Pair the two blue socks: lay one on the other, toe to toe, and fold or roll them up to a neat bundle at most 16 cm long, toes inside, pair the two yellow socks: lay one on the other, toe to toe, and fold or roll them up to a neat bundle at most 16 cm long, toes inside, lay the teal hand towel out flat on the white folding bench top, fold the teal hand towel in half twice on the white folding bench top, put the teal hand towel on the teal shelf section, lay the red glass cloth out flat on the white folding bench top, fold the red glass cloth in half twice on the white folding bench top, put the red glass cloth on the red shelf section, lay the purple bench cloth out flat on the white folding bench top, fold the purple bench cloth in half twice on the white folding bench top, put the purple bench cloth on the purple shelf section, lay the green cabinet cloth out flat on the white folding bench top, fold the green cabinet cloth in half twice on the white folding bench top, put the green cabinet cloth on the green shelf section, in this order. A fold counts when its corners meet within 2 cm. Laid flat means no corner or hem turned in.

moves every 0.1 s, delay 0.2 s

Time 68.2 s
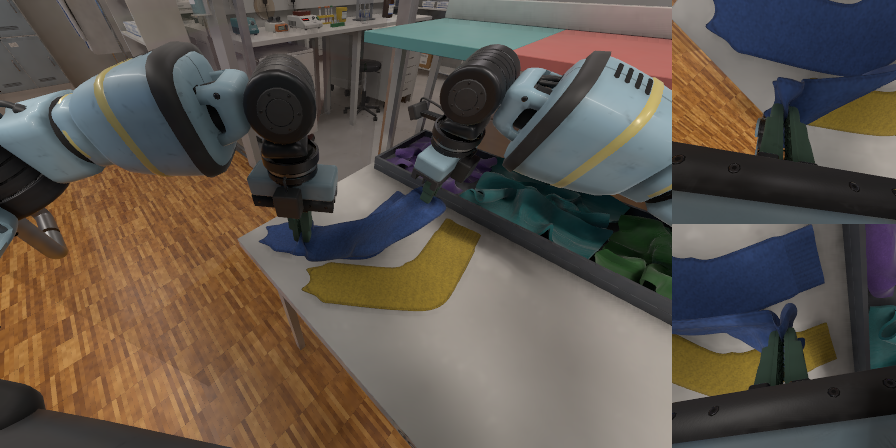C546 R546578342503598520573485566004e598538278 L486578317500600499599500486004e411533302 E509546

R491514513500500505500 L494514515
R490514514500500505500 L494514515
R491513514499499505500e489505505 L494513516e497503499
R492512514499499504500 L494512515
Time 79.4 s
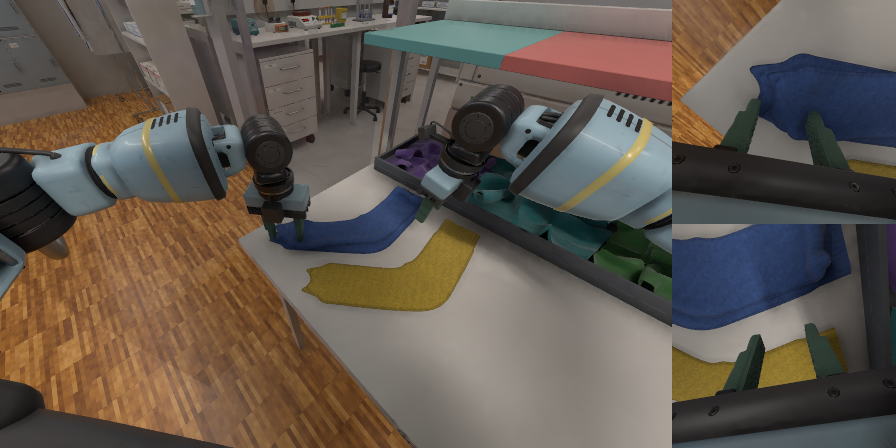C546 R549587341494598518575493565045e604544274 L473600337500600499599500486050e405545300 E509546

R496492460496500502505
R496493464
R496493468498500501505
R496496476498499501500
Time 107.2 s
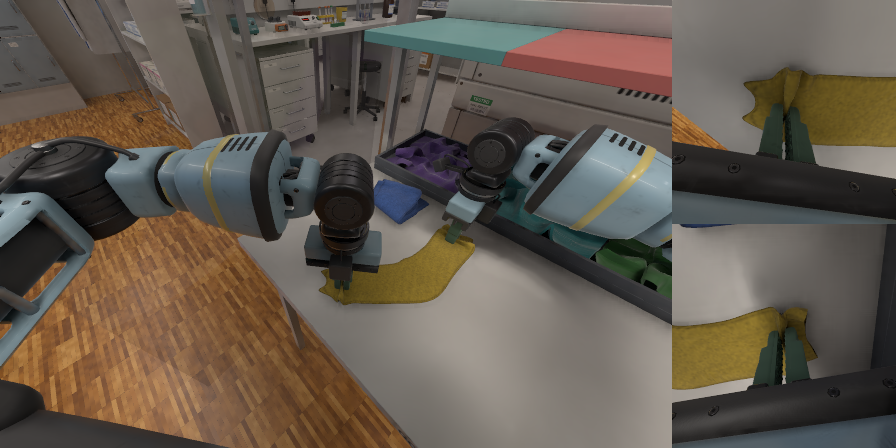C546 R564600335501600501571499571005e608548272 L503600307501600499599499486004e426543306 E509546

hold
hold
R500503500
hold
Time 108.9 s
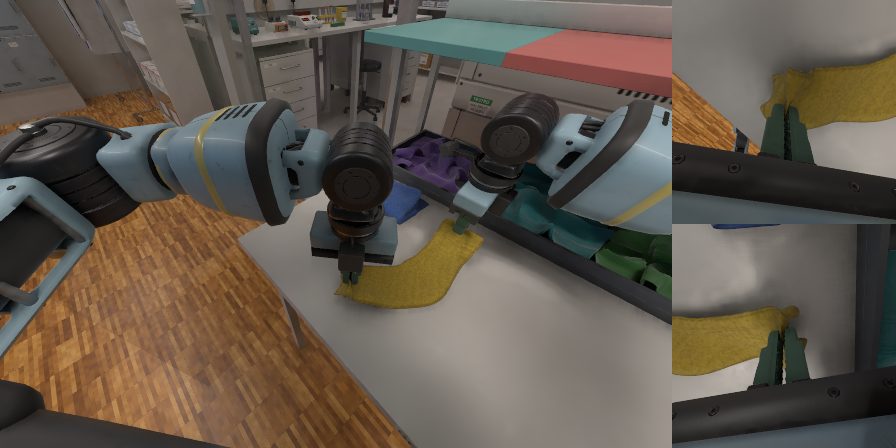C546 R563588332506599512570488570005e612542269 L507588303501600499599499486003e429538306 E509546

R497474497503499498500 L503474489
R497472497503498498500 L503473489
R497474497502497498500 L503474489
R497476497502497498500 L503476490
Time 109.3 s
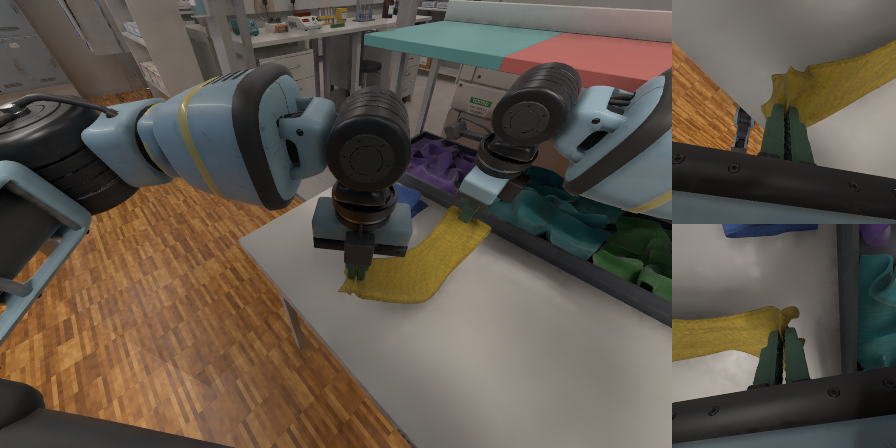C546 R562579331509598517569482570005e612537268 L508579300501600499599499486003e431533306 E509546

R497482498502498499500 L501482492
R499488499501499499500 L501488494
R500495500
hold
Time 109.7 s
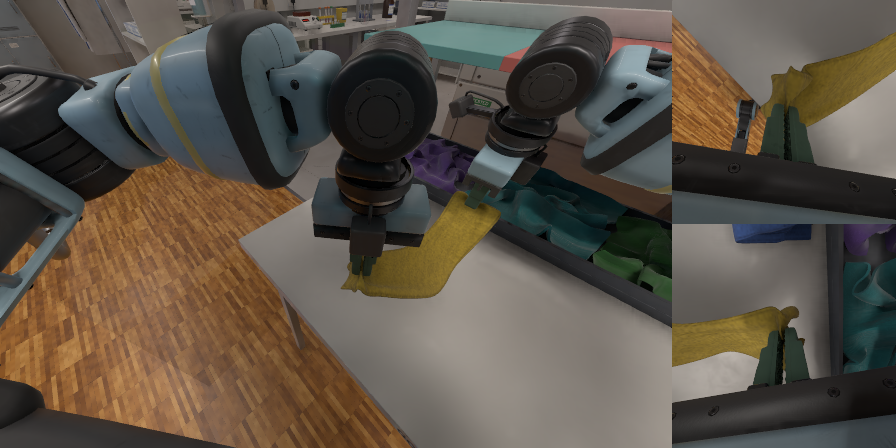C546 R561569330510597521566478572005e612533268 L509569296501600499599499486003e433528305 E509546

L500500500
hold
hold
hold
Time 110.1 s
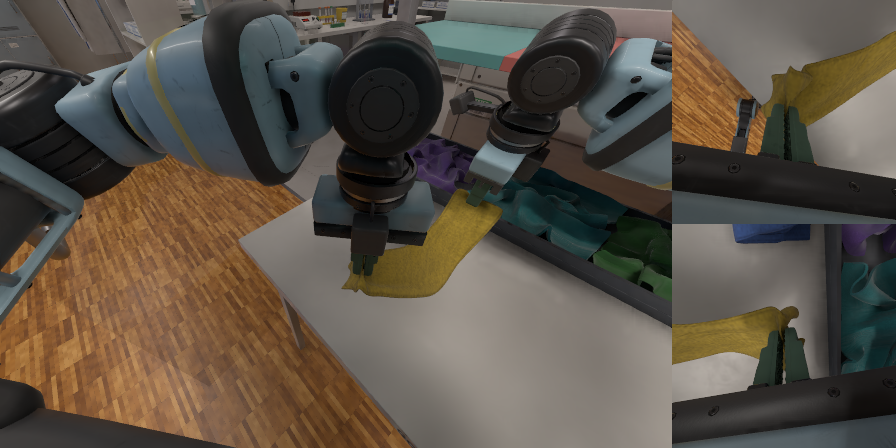C546 R561569330510597521566478572005e611532268 L509569295500600499599499486003e434527305 E509546

hold
B500499498
B498496494
B496491487
R501500499501500500500 B493486481
B491482475
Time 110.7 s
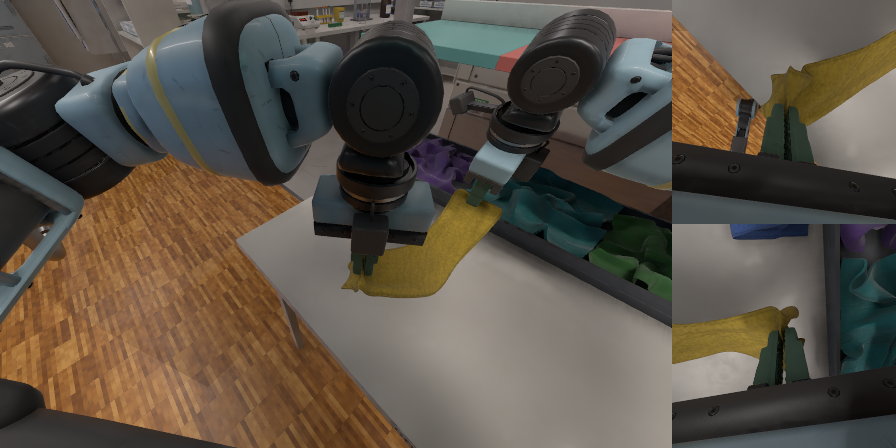C546 R561569330511597520566478572005e611532269 L509569295501600499599499486003e433527305 E509546

B489478469
B487475463
B485472459
B484469456
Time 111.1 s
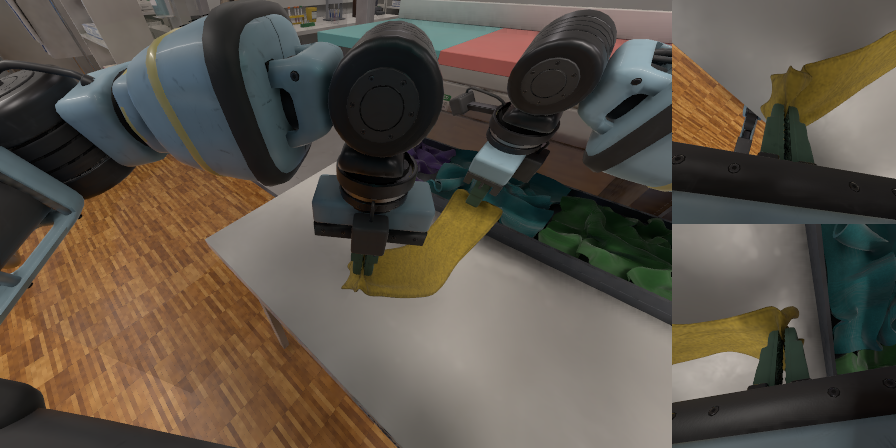C546 R561569330511597521566477572005e609532271 L509569295501600499599499486003e431527305 E509546

B483467452
B482465449
B481464447
B480463447
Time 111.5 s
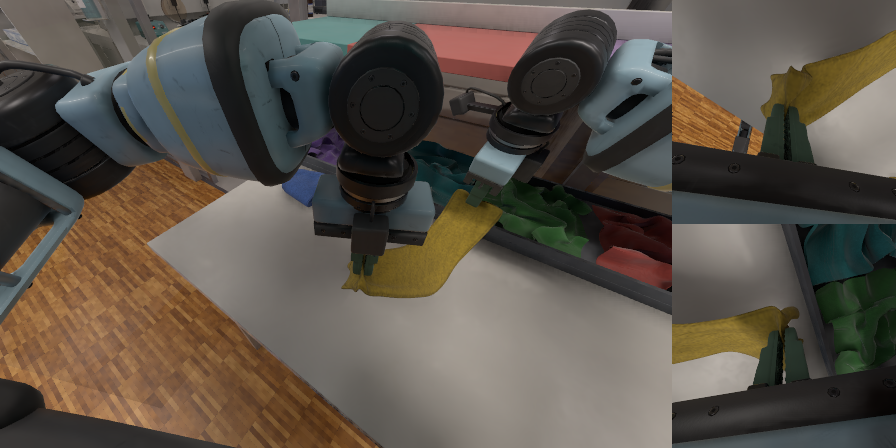C546 R561569330511597521566477572005e608532272 L509569295500600499599499486003e430527305 E509546

B480463446
B480463447
R500500500500500500495 B481465448
B482466450
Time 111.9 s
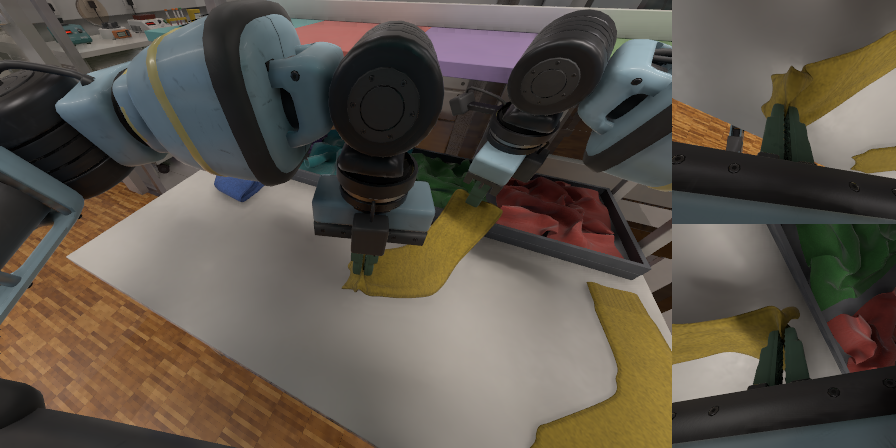C546 R561569330510597521566477572005e608532272 L509569295500600499599500486003e429527305 E509546

B483468453
B484470457
B486473460
B488476465
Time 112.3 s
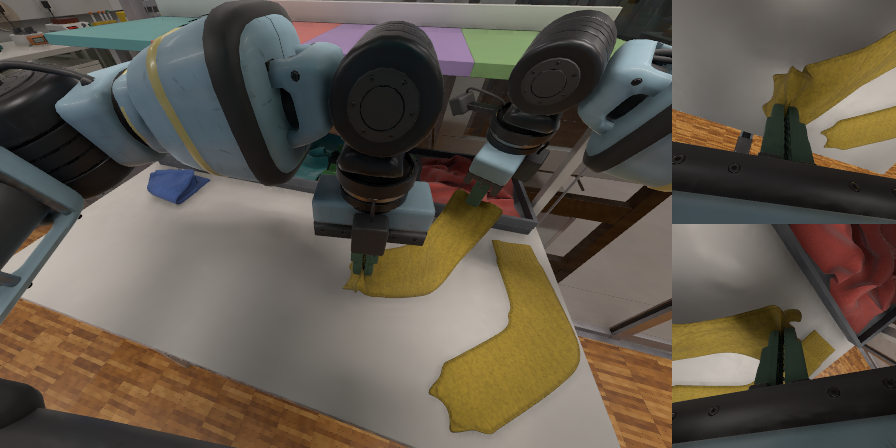C546 R561569330510597521566477572004e609532271 L509569295500600499599500486003e430527305 E509546

B490480471
B492484477
B494488482
B496492489
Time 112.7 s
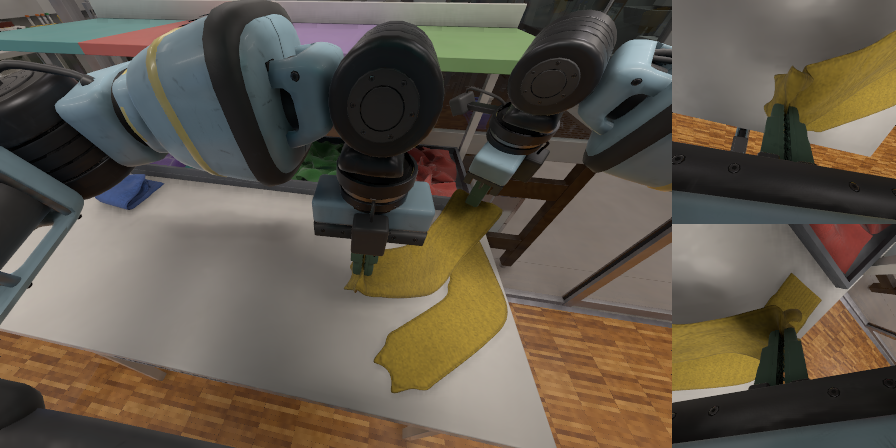C546 R561569330510597521566477572004e610532270 L509569295500600499599500486003e432527305 E509546

hold
hold
hold
hold
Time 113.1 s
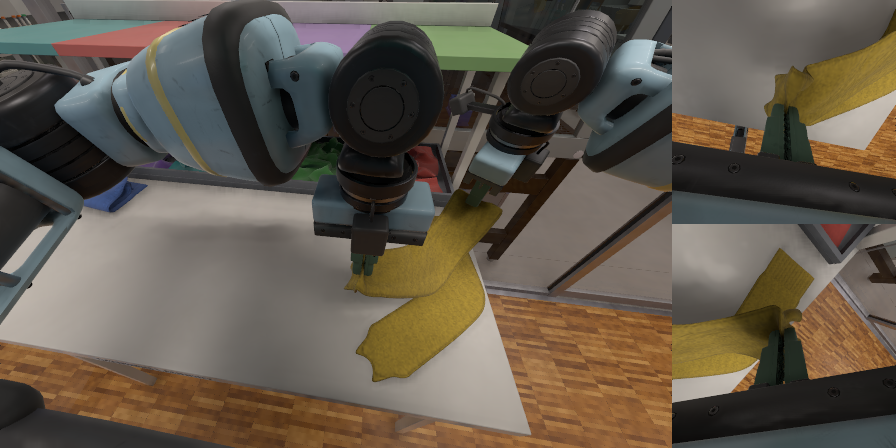C546 R561569330510597521566477572004e611532268 L509569295500600499599500486003e433527305 E509546

hold
hold
hold
hold
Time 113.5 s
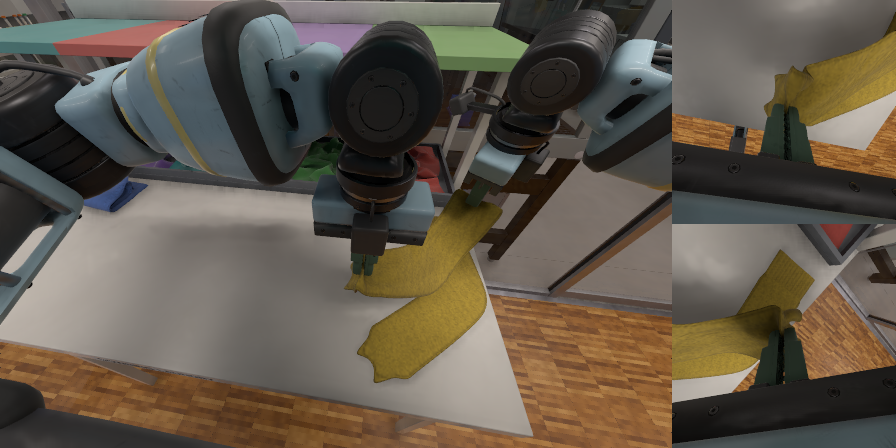C546 R561569330510597521566477572004e611532268 L509569295500600499599499486003e434527305 E509546

E493502
E472508
E444516
E425522
E429521
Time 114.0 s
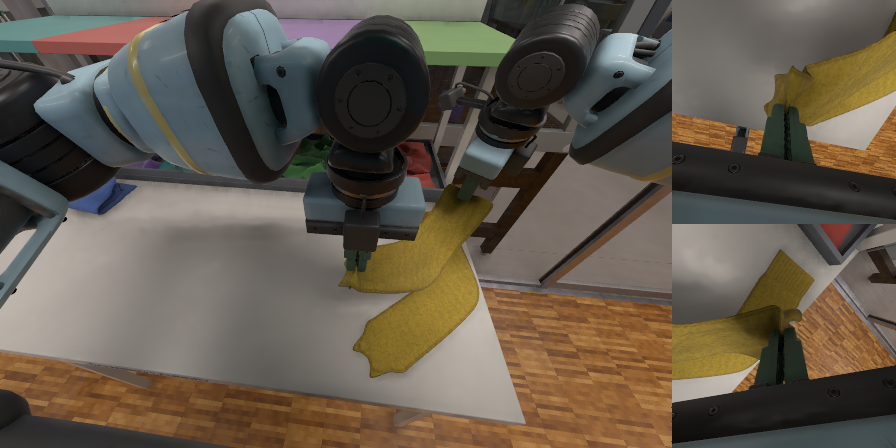C547 R555568334509597522561477576004e609532275 L505568296501600499600499492003e429527301 E505547

E452514
hold
hold
hold
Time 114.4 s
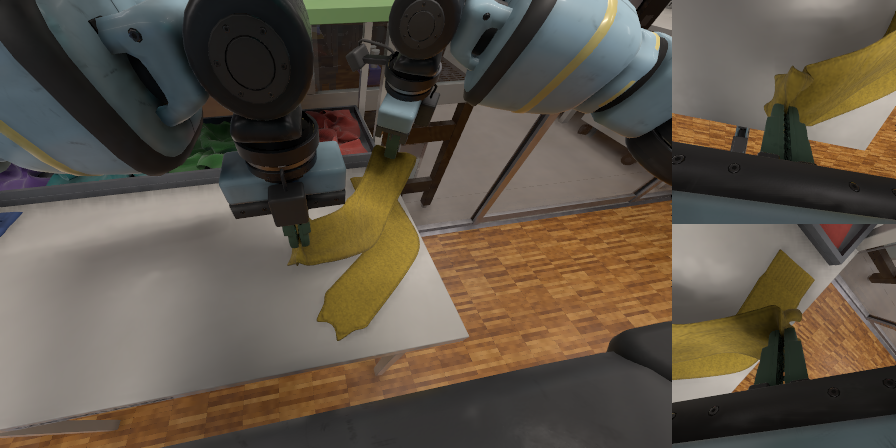C552 R524567346503597524539477589004e593530304 L487567296501600499598499519003e412525280 E489551

hold
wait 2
R501500500500499500500 L503500499499499500500
R503500501500497500500 L508500499499497500500
R506500503500494499500 L515500498498494500500
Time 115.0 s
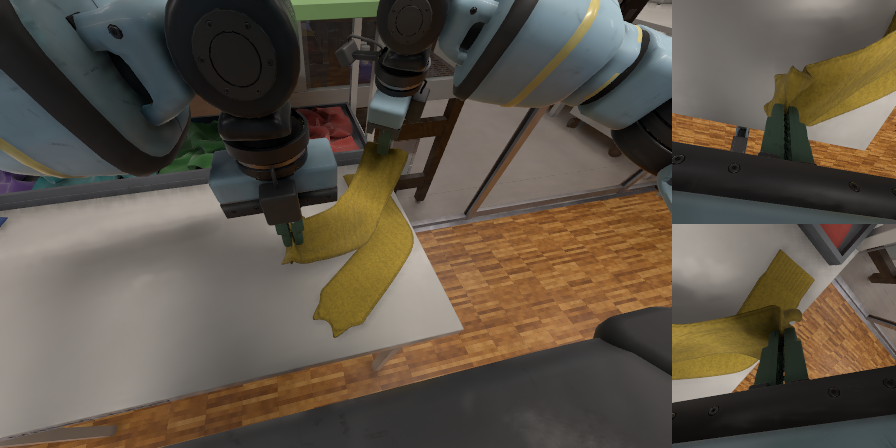C552 R522567346502597524537477590004e591530306 L486566295501600499598499521003e412525279 E488552

R508501504500492499500 L521500496497491499500
R510501504500490499500 L527501495496488499500
R511501505500488499500 L531502495496486499500
R513501506499486498500 L534502494495485499500
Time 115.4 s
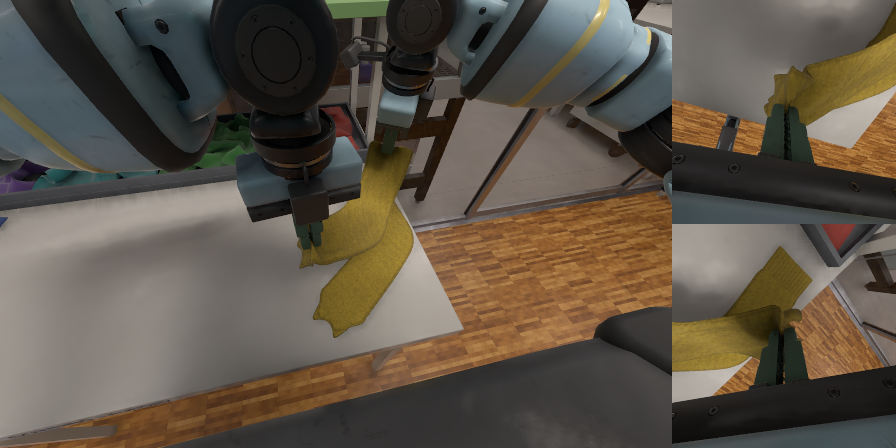C552 R525567348501597524528477593004e593531305 L493566294502600496595500531003e417525280 E488552

R513501506499485498500 L535501494495485498500
R513501506500485498500 L536501494495484498500
R513501506500486498500 L537501493495484499500
R513501505500486498500 L536501494495485499500e529499502
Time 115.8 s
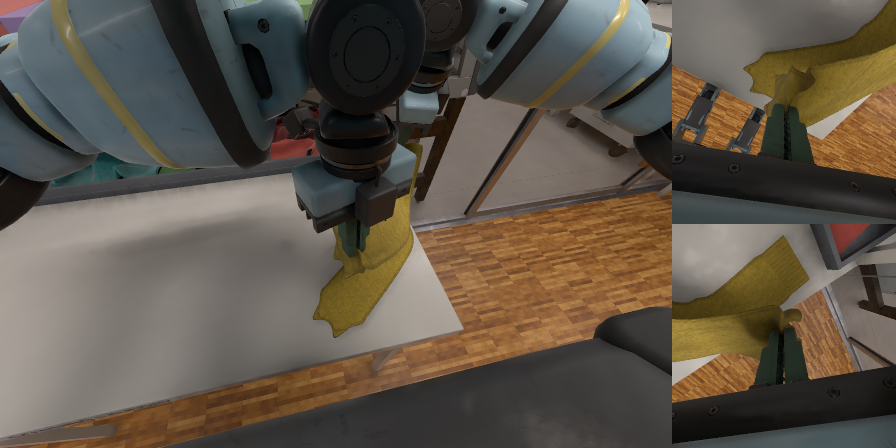C552 R530567350499597523507477597004e598532303 L508567292505599489586501552003e429525283 E488552

R512501505500487499500e506498497 L533501494495486498500e525498500
R510502504499489499500 L527502495496487498500
R509503504499491499500 L523503496496489499500
R506501503500493499500 L517502497497493499500
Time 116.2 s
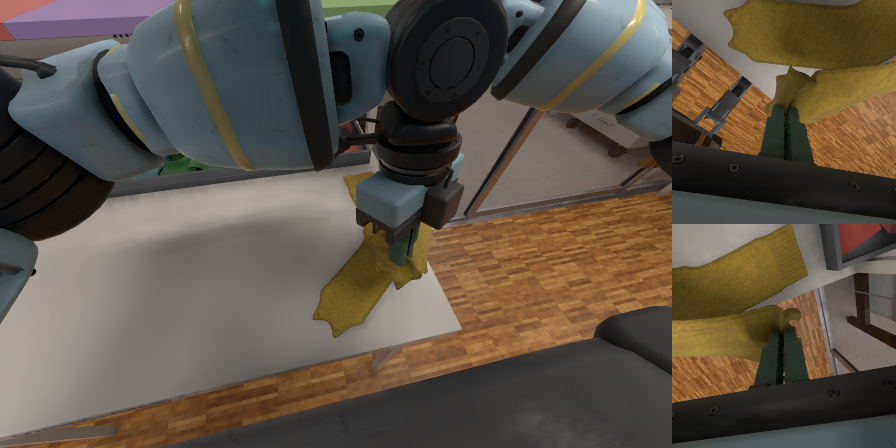C552 R536569352497597522487478597004e602533302 L522569289510598483572505569003e441525284 E488552

R504502502499495499500 L511502498499496499500
R502504501 L505503499
R500505500 L501505500500499500500
R500507500499500499500 L500507500
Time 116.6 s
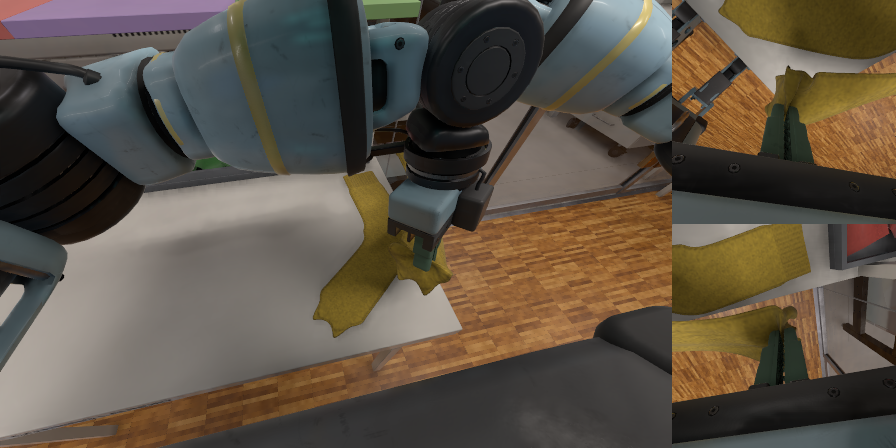C552 R538570353496598520478479595004e603533301 L529570288513597481565506576003e447526284 E488552

R500508500498500499500 L499508500501500501500
R499510500498500500500 L499510501
R499511500498500500500 L500511501501500501500
R499512500498500500500 L500511500501499501500
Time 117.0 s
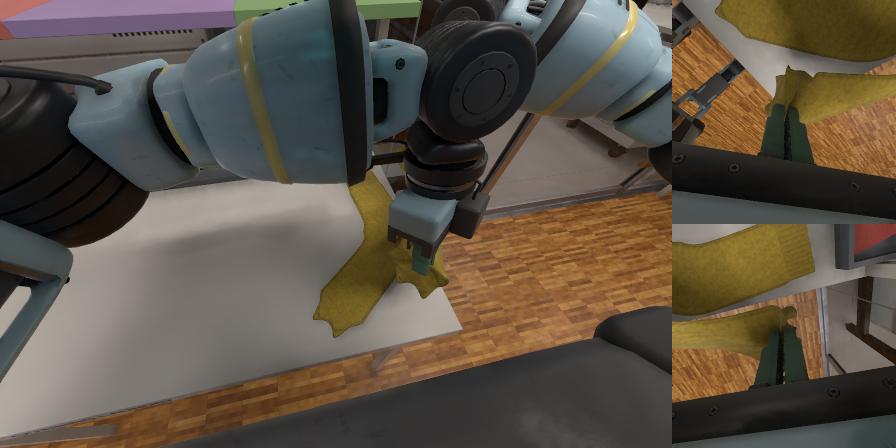C552 R538573353497598518478481596004e603535301 L529573288512598482565506576003e447527285 E488552

R499512499498500499500 L500511500502499501500
R497512500498500499500 L497512501502500501500
R494512501497500500500 L494513501503500501500
R490514502497499500500 L490514502504500501500
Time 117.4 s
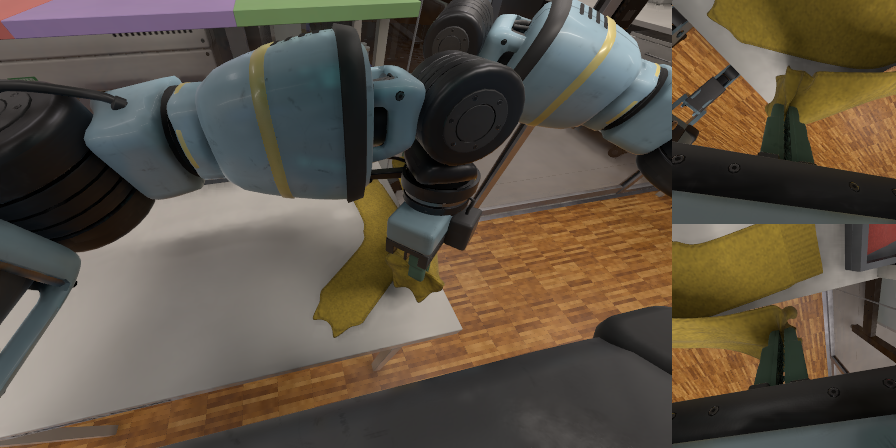C552 R538578353497599515478484596004e602537302 L529578288511598484564506576003e448529285 E488552

R487515502497499499500 L487515502504500501500
R484514502497500499500 L485515502504500502500e488499500
R485513503497500499500 L485513502504500502500
R485513502497500500500 L486512502504500502500
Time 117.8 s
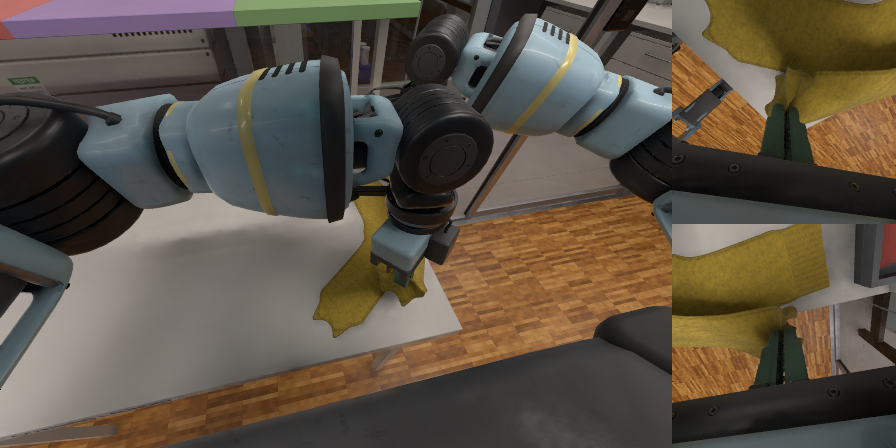C552 R533584354498599511477489597004e598539304 L524584289509599489564503576003e444531285 E488552

R486513501498500500500 L486512502503500502500
R486510501498500500500 L485510503502500502500
R486510502498500499500 L485510503502499502500
R487509501498500499500 L487509503502499502500
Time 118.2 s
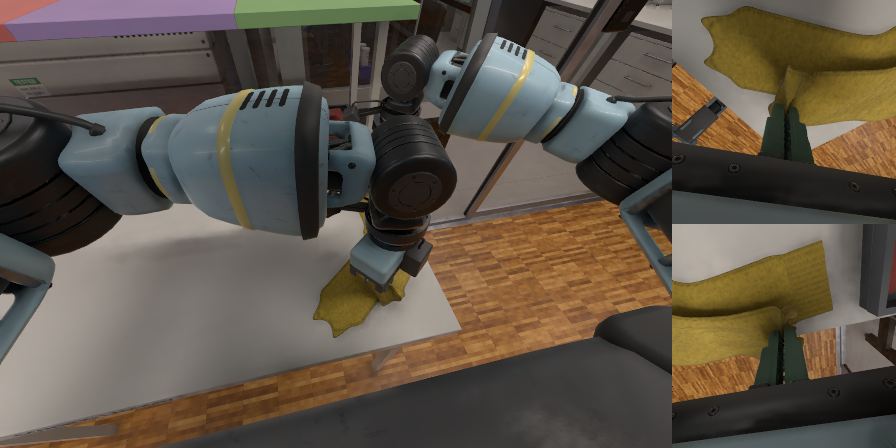C552 R527590355498600507477493597004e591542306 L518590290506600494565500576003e439532285 E488552

R488508501498500499500 L488508502502500502500
R491507501498500500500 L490507501502500502500
R492507500498500500500 L491507501502500502500
R493506500498500500500 L492506501
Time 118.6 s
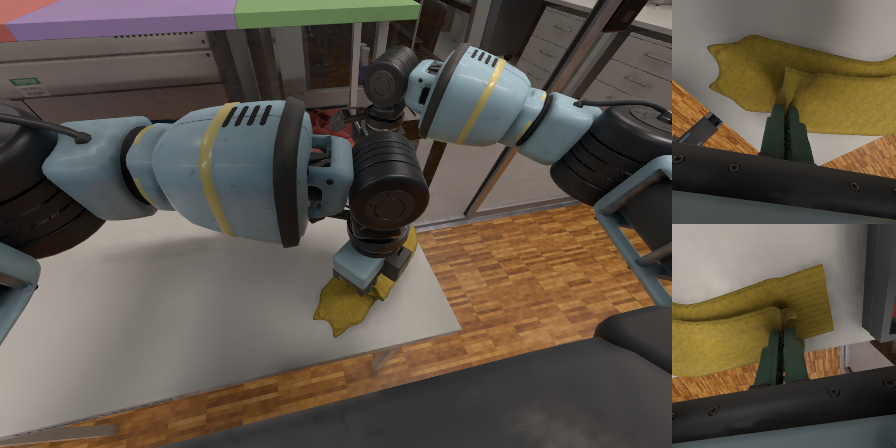C552 R521594356500600504477496597004e585544308 L512594291503600497564500577003e435533285 E488552

R493505500498500500500 L493505502501500501500
R495504500 L495504502501500501500
R497503501499500500500 L497503500
hold
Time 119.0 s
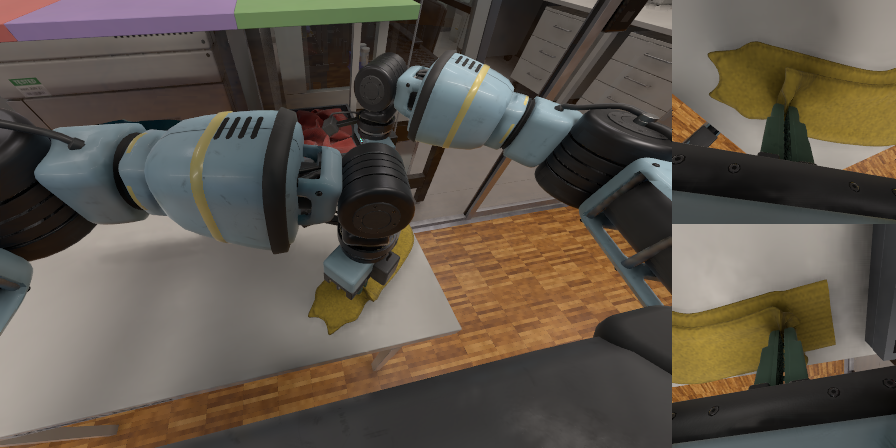C552 R518596356500600501477499597004e581545309 L509596292501600499564500577003e433533285 E488552

L499501500
hold
L500500500
hold
hold
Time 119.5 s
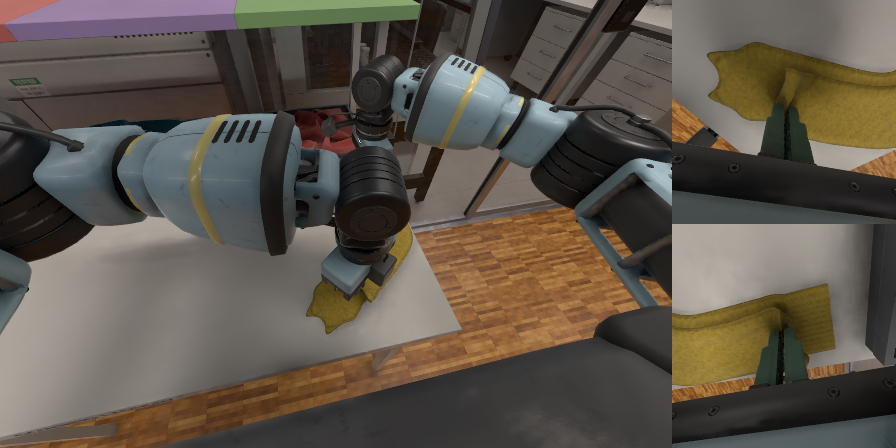C552 R518597356500600500477500597004e579546309 L508597292501600500564500577003e432534285 E488552

R499501499 L499501500
R499502499 L498502500
R498504499 L496504501
R497505500 L495505501
R497506500 L495506501
R498506500 L495506501
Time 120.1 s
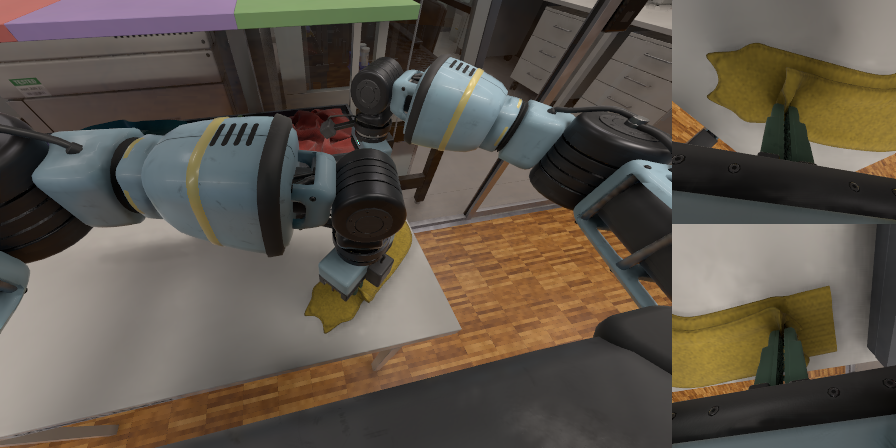C552 R517598356499600500477500597004e579546309 L507598292501600500564500577003e431534285 E488552

R498505500 L496504501
L498503501
R499502500
hold
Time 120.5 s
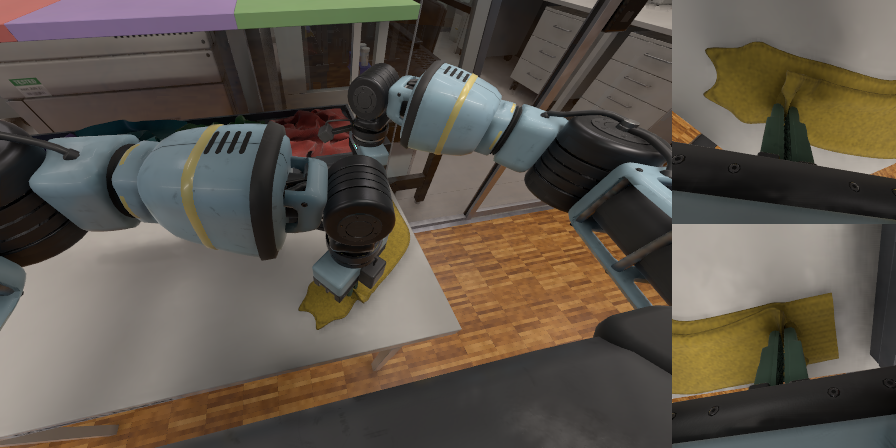C552 R516600356500600500477500597004e578547309 L505600292501600500564500576003e429535285 E488552

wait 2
R499501501500500500515 L498503499500500500515
R499502502500500500509 L498504498500500500510
R499502503 L497503498
R500501504500500500506 L498503498500500501504
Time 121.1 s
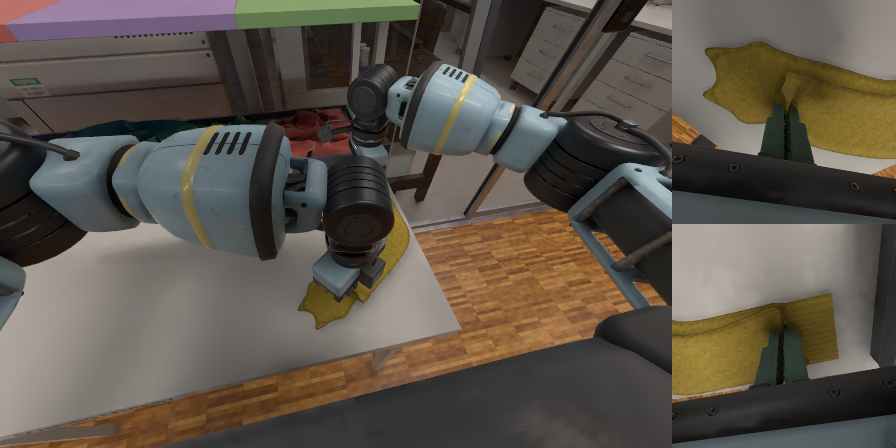C552 R516600356500600500477500597009e578547309 L505600292501600500565499576006e429536285 E488552

R500501504 L497503497
R499501504500500500512 L497503496499500500513
R499501504 L497503497
R499501504500500500506 L498503498500500500506
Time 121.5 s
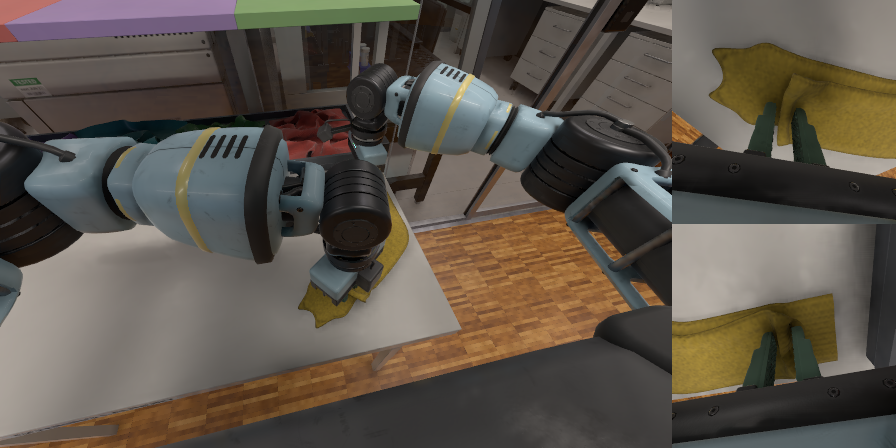C552 R516600357500600500477500597019e577547310 L504600291501600500565499576020e428535285 E488552

R500501503 L498503497500500501500
R500500503500500500507 L497503497499500501507
R499500504 L497503497
R499501504500500500506 L498503497500500500507
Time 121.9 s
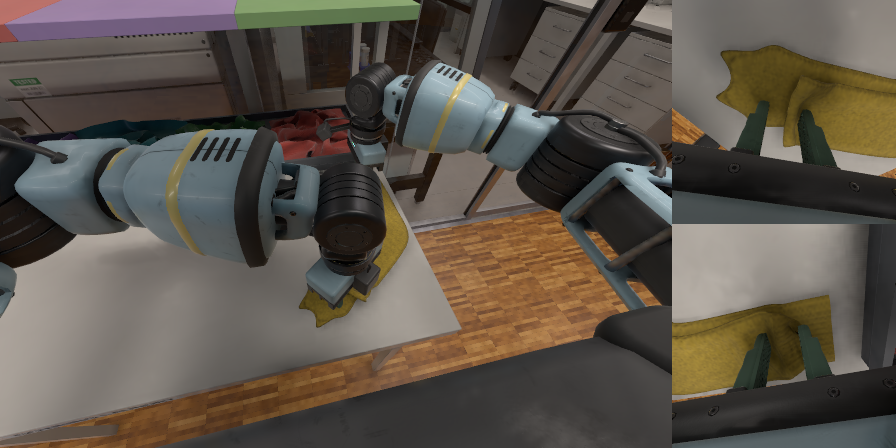C552 R515600358500600500477500597031e576547310 L503600290501600501564499576033e427535285 E488552

R499501503 L497503497
R499500503 L498503497
L498503498499500501500
hold
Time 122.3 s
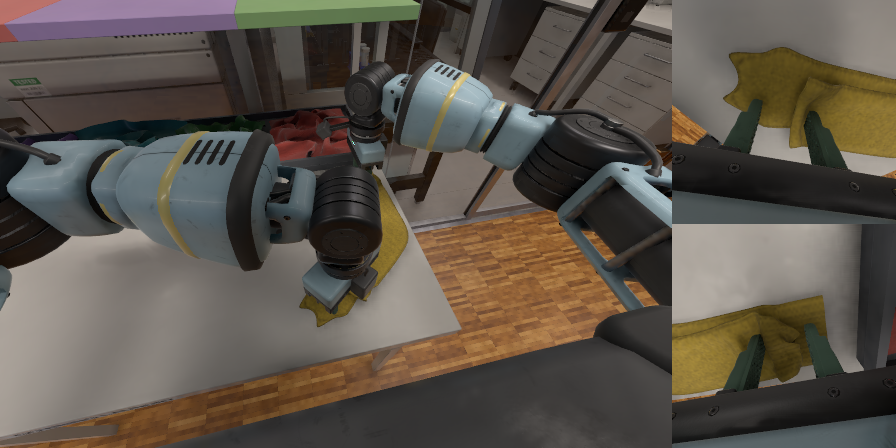C552 R515600360500600500477500597044e574547310 L503600289502600501564498576047e426535284 E488552

hold
L499500499499500501503
L500497500498500501497
L501495501
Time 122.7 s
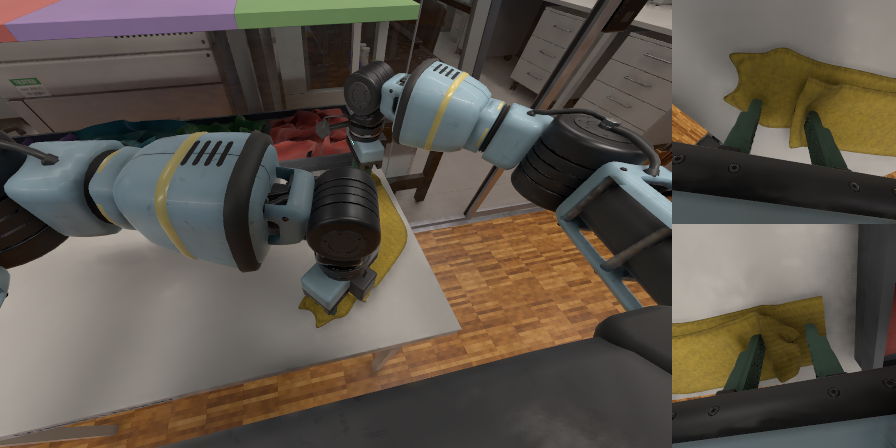C552 R515600360500600500477500597044e574547310 L502600289501600501564499576047e426535284 E488552

L502494502499500501494
L503495504
L505498506500500500497
R500501500 L506500507
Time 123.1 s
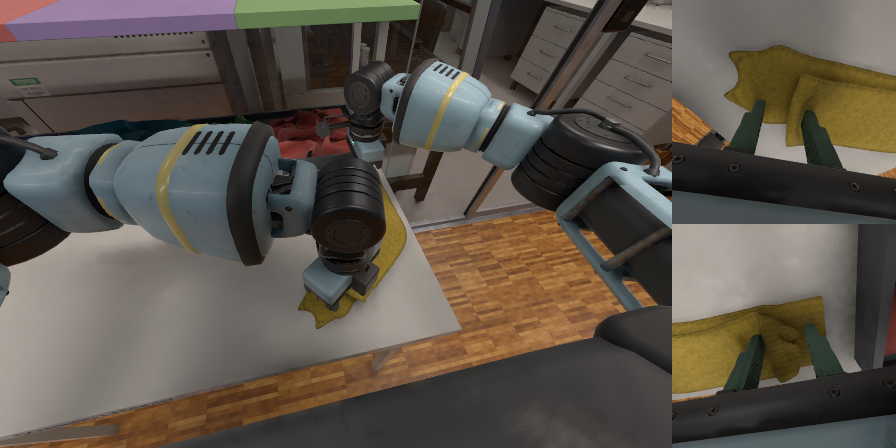C552 R515600360500600500477500597044e574547310 L503598289500600499564501576040e427535284 E488552

L505501506
L503502504
L501504501
L500506500
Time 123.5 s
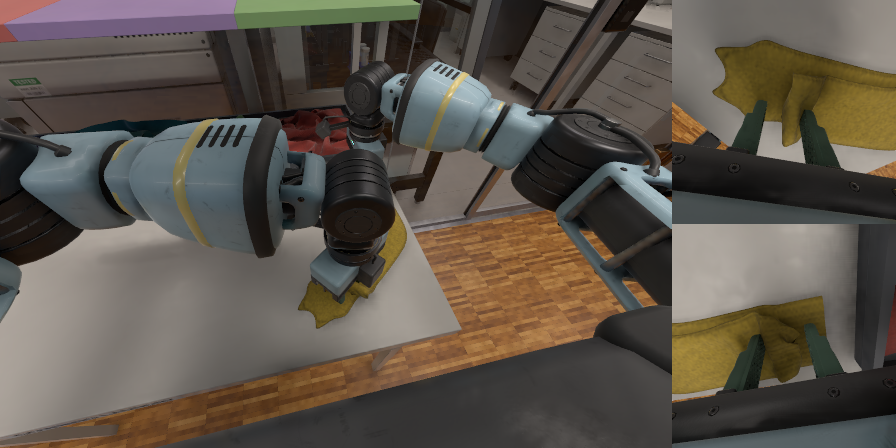C552 R515600360500600500477500597044e574547310 L505598292500600499564501576037e429535285 E488552

L499507500
L500507500
L500505500
hold
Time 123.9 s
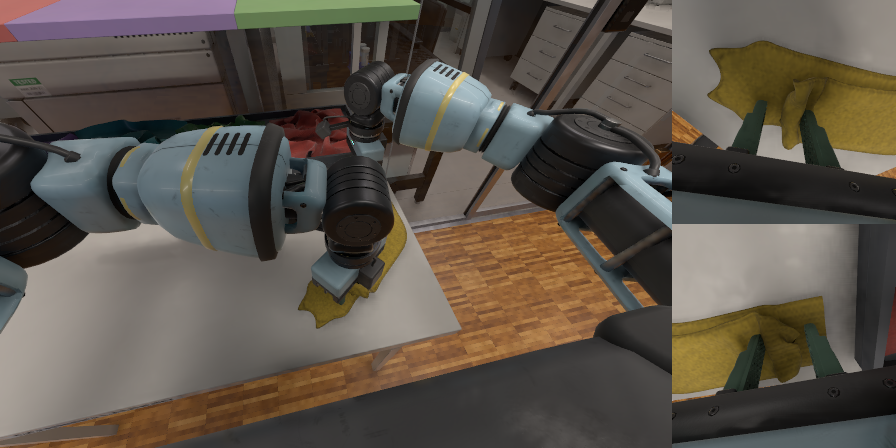C552 R515600360500600500477500597044e574547310 L505600292500600499564500576037e429536285 E488552

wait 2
R500500499500500500494 L501504501499500501495
R501500498500500500487 L501504502499500501489
R501500497 L502504502
R501501497500500500493 L501504501499500500495
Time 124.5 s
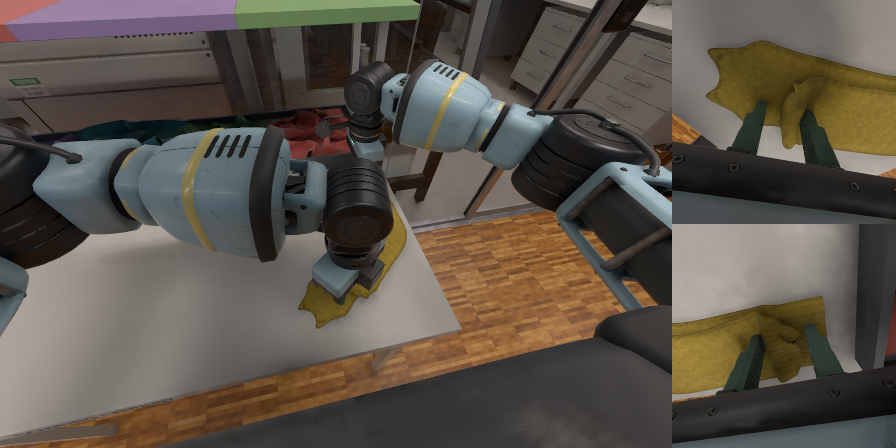C552 R515600360500600500477500597043e574547310 L505600292500600499564500576036e430536285 E488552

R500501497 L501504501
R500501498500500500494 L501504501499500500493
R500500498 L501504501
R501500498500500500493 L501504501499500501495
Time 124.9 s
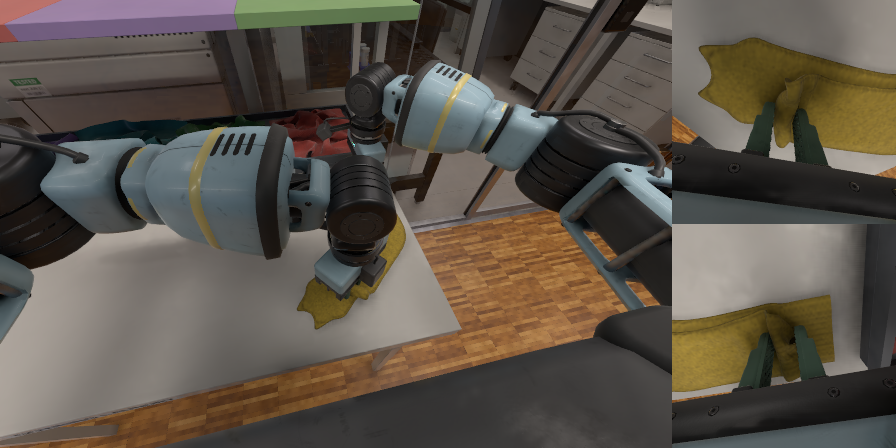C552 R515600359500600500477500597024e575548310 L506600293500600499564500577021e430537285 E488552

R501501497 L501504502
R501501497500500500496 L501504501500500500497e502498500
R501501497 L501504502
R501501497 L501504502
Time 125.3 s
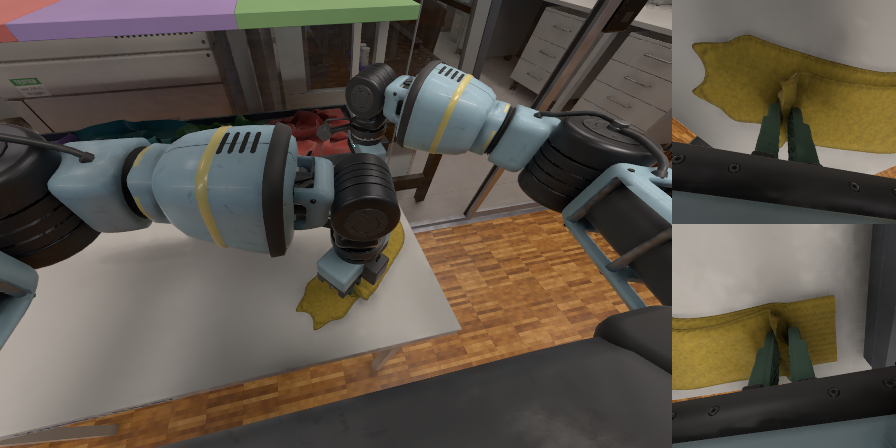C552 R515600357500600500477500597012e576548310 L506600294500600499564501577010e431537285 E488552

R501501497 L502504502
R500501497 L502504502
hold
hold
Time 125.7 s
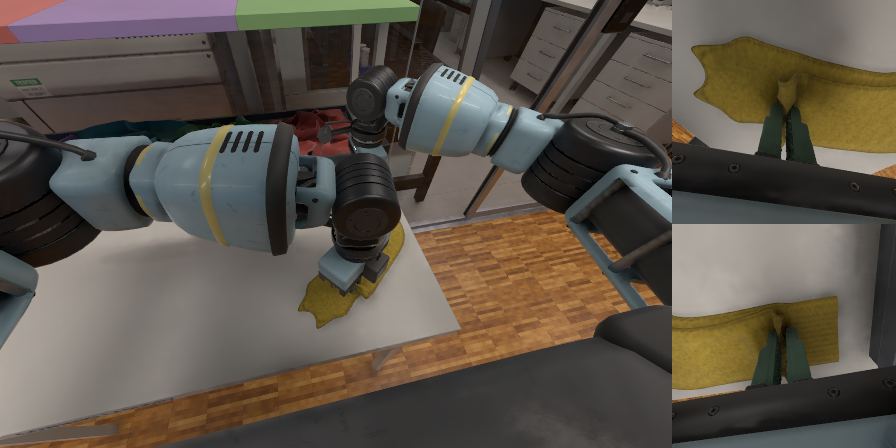C552 R516601356500600501477499597007e578548309 L507601295500600499564501577007e432536285 E488552

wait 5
L500502500498500501500
L500500501497500502500
L501496501495500504500
L501491501493500506500
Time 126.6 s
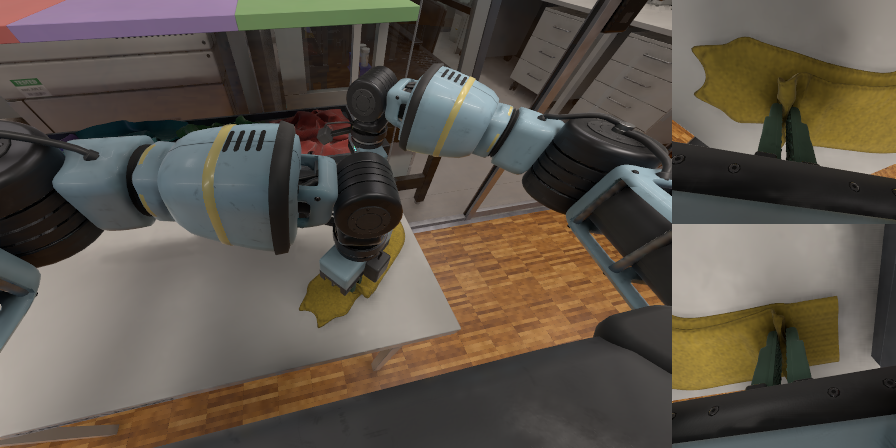C552 R516601356500600500477500597007e578548309 L507601295500600498564502577007e432536285 E488552

L501487501492500507500
L501485500491500507500
L501485500491500507500
L500485501491500507500
